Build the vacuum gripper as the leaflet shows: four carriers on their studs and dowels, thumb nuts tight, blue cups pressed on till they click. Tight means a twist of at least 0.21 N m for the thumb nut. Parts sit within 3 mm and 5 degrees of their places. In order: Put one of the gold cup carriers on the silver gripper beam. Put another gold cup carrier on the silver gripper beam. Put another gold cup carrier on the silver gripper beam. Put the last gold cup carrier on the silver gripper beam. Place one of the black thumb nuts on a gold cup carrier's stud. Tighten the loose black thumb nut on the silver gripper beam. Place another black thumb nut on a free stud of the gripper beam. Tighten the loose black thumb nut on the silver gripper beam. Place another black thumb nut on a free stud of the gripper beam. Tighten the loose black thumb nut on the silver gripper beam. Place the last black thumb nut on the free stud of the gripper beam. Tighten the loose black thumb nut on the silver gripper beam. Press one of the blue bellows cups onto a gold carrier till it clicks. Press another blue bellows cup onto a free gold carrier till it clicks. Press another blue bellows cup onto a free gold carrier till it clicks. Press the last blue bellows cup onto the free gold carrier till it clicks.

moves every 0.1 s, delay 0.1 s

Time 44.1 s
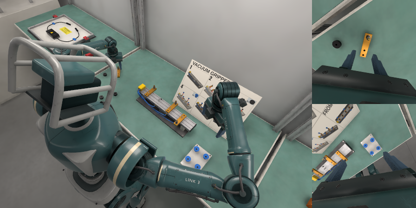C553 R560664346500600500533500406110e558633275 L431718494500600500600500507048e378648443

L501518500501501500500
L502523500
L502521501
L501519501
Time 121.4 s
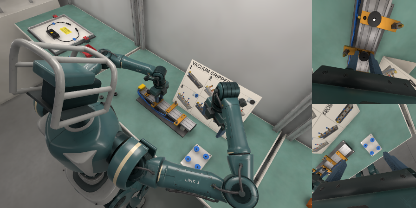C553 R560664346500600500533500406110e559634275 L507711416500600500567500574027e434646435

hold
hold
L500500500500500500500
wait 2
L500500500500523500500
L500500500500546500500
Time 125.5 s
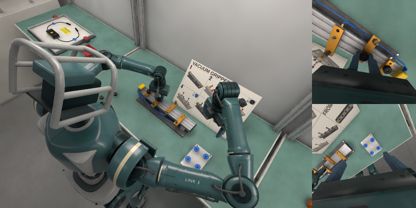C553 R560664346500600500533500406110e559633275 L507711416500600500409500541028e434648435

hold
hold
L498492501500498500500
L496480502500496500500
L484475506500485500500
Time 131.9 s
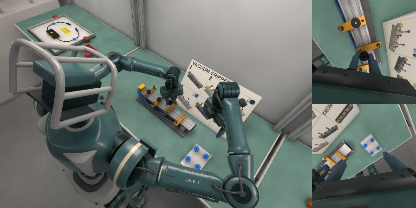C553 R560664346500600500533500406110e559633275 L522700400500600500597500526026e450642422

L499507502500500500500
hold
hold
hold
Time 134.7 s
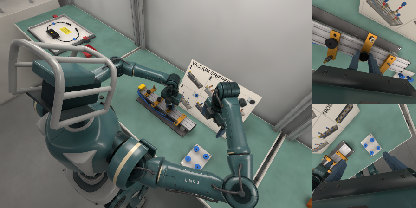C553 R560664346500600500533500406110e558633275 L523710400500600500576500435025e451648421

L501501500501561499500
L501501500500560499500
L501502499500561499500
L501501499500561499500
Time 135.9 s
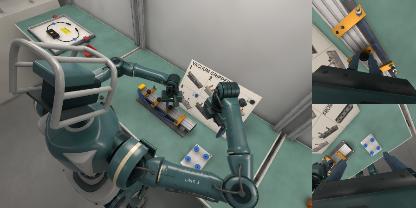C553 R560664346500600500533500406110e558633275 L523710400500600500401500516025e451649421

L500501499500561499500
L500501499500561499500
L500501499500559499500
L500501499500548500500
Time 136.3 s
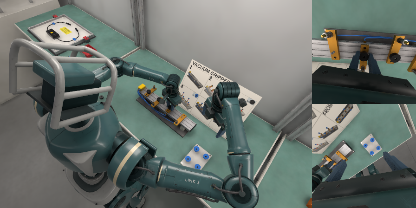C553 R560664346500600500533500406110e559633275 L523710400500600500449500586025e451649421

L500501499500535500515
L500501499500519500509
L500501500500507500500
hold
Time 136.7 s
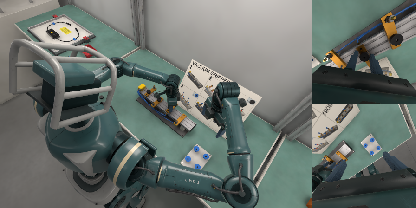C553 R560664346500600500533500406110e558633275 L523710400500600500499500600037e451649421

L500500500500496500500
L500500500500475500500
L500499500500452500500
L500499500500441500500
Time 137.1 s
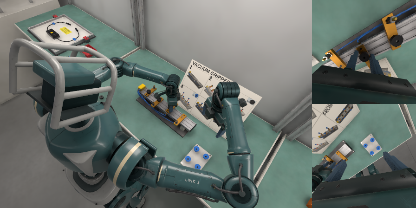C553 R560664346500600500533500406110e558633275 L523710400500600500487500599034e451649421

L501499500499438500500
L501499500499437500500
L500500500500438500500
L500500500500439500500
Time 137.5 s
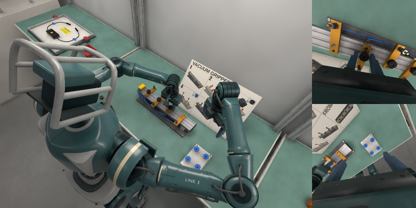C553 R560664346500600500533500406110e559633275 L523710400500600500415501553034e451649421

L500500500500438500500
L500499500499438500500
L500500500499438500500
L500500500500438500500
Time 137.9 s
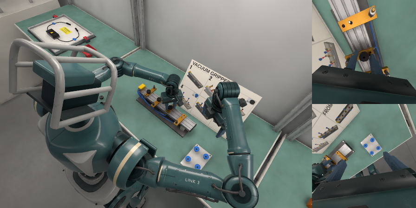C553 R560664346500600500533500406110e559633275 L523710400500600500405500469034e451649421

L500500501500438501500
L500500500500438500500
L500500500500438500500
L500500500499438500500
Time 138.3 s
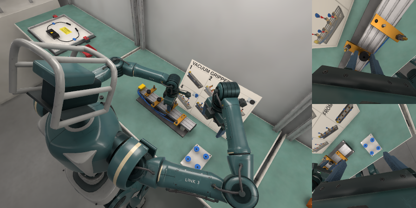C553 R560664346500600500533500406110e558633275 L523710400500600500464500407034e451648421

L500500500499438500500
L500500500500438500500
L500500500500438501500
L500500500500438501500
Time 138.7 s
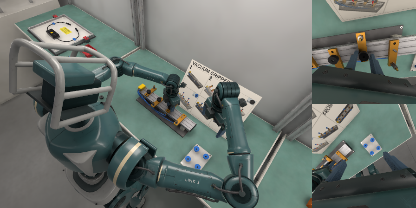C553 R560664346500600500533500406110e558633275 L523710400500600500560500420034e451648421

L500500500500438500500
L500500500500438500500
L500500500499438500500
L500500500499438500500
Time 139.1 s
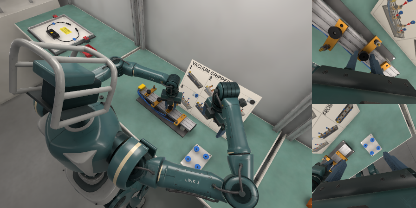C553 R560664346500600500533500406110e558633275 L523710400500600500599500485034e451648421

L500500500500440500500
L500500500500451501500
L500500500500465501466
L500500500500481500500
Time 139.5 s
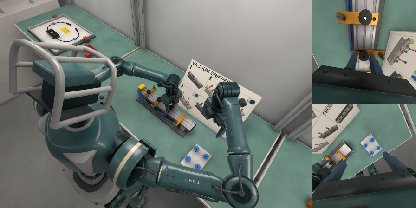C553 R560664346500600500533500406110e558633275 L523710400500600500579500562034e451648421

hold
hold
hold
hold
L500500500500525500500
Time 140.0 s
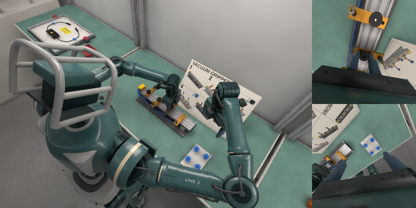C553 R560664346500600500533500406110e558633275 L523710400500600500567500574026e451648421

L500500500500549500500
L500500500500561500500
L500500500500562500500
L500500500500563500500
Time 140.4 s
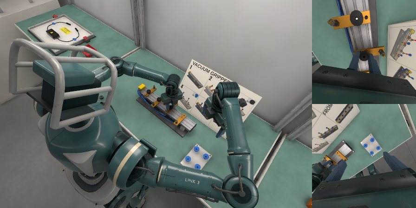C553 R560664346500600500533500406110e558633275 L523710400500600500596500528026e451648421

L501500500500562499500
L501500500500562499500
L501500500500562499500
L501500500501563499500
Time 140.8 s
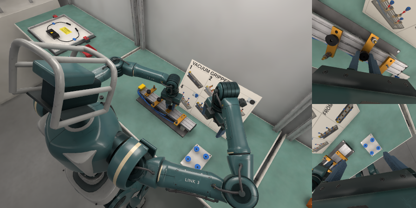C553 R560664346500600500533500406110e559633275 L523710400500600499582500443026e451648421

L501500500500562499500
L501500500500562499500
L501500500500563499500
L501500500500563499500
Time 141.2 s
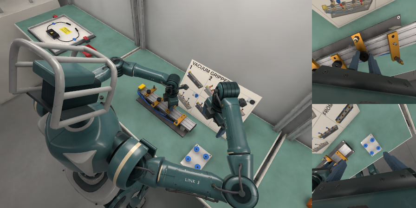C553 R560664346500600500533500406110e559633275 L523710400500600500507500400025e451648421

L501500500500562499500
L501500499500562499500
L501500499501562499500
L501500499500562499500
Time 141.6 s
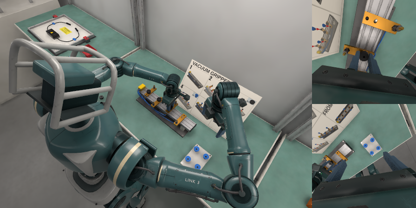C553 R560664346500600500533500406110e558633275 L523710400500600500427500432025e451649421

L501500499500563499500
L501500499500562499500
L501500499500562499500
L501500499500562499500
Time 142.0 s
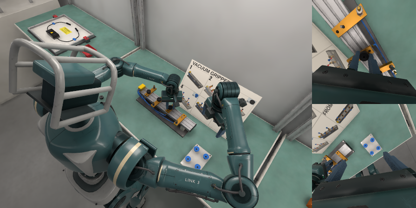C553 R560664346500600500533500406110e559633275 L523710400500600500403500525025e451649421

L501500499500563499500
L500500499500563499500
L500500499500560499500
L500500499500548500500
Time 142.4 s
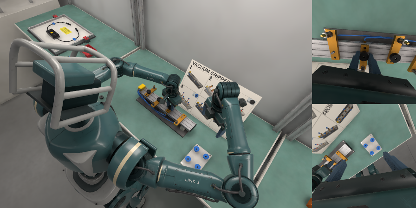C553 R560664346500600500533500406110e558633275 L523710400500600500449500586025e451649421

L500500499500535500514
L500500499500520500509
L500500500
hold
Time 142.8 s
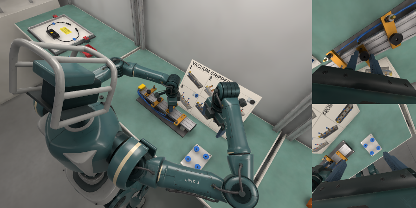C553 R560664346500600500533500406110e559633275 L523710400500600500501500600034e451649421

L500500501500495500500
L500500500500475500500
L500500500500453500500
L500500500500440500500
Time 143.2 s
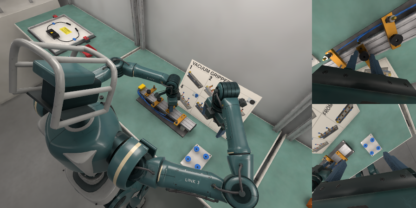C553 R560664346500600500533500406110e558633275 L523710400500600500488500599034e451649421

L500500500499438500500
L500500500499438500500
L500500500500438500500
L500500500500438500500
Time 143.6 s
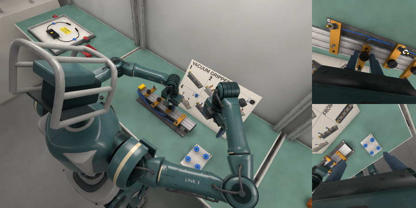C553 R560664346500600500533500406110e558633275 L523710400500600500416500555034e451649421

L500500500500438500500
L500500500499438500500
L500500500499438500500
L500500500499438500500
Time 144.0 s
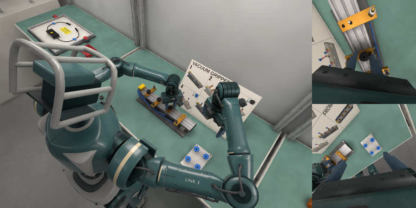C553 R560664346500600500533500406110e558633275 L523710400500600500405500469034e451649421

L500500500500438501500
L500500500500438501500
L500500500500438500500
L500500500500438500500
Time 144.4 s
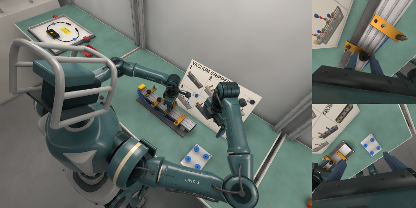C553 R560664346500600500533500406110e558633275 L523710400500600500464500407034e451649421

L500500500500438500500
L500500500500438500500
L500500500500437500500
L500500501499438500500
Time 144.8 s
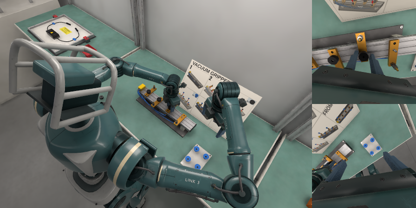C553 R560664346500600500533500406110e558633275 L523710400500600500550500413034e451648421

L500500500499439500500
L500500500500438501500
L500500500500438501500
L500500500500438500500
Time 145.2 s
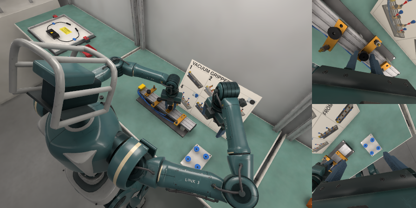C553 R560664346500600500533500406110e559633275 L523710400500600500599500484034e451648421

L500500500499440500500
L500500500499451500500
L500500500500464500466
L500500500500481501500
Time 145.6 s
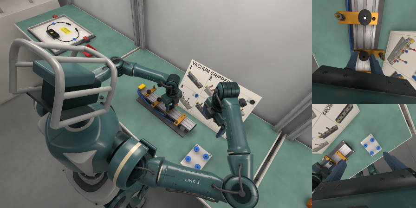C553 R560664346500600500533500406110e558633275 L523710400501600500579500561034e451648422

hold
L500500500500499500500
hold
hold
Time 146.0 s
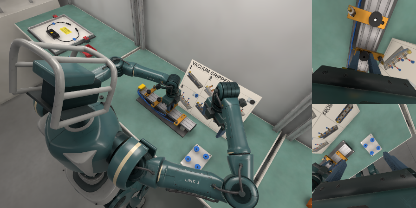C553 R560664346500600500533500406110e558633275 L523710400500600500568500574026e451648421

L500500500500525500500
L500500500500550500500
L500500500500561500500
L500500500500561499500
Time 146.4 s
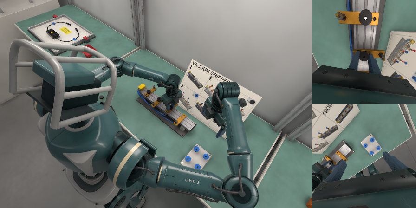C553 R560664346500600500533500406110e558633275 L523710400500600500588500547026e451648421

L500500500500562499500
L501500500501562499500
L501500500501563499500
L501500500500563499500
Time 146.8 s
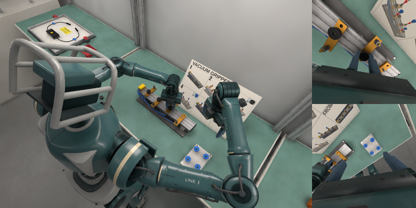C553 R560664346500600500533500406110e559633275 L523710400500600500593500462026e451648421

L501500500500562500500
L501500500500562499500
L501500500500562499500
L501500500500562499500
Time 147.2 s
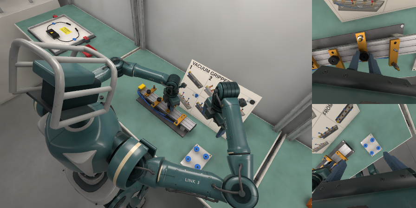C553 R560664346500600500533500406110e559633275 L523710400500600500517500402026e451649421

L501500500500562500500
L501500499500562499500
L501500499500562499500
L501500499500562499500
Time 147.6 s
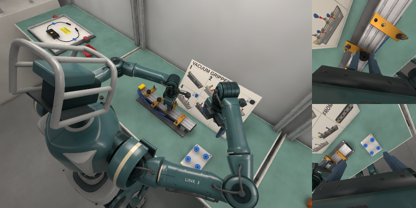C553 R560664346500600500533500406110e558633275 L523710400500600500443500418026e451649421

L501500499500562500500
L501500499500563500500
L501500500500562499500
L501500500500563499500
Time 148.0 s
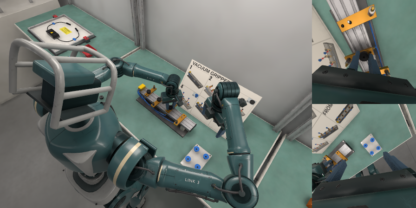C553 R560664346500600500533500406110e559633275 L523710400500600500400500492025e451649421

L501500500500562499500
L501500499500561499500
L501500499500562499500
L501500499500560499500
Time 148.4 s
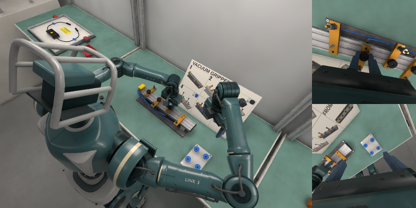C553 R560664346500600500533500406110e558633275 L523710400500600500431500572025e451649421

L501500500500549499500
L501500500500535499515
L501500500500519499509
L500500500500507500500
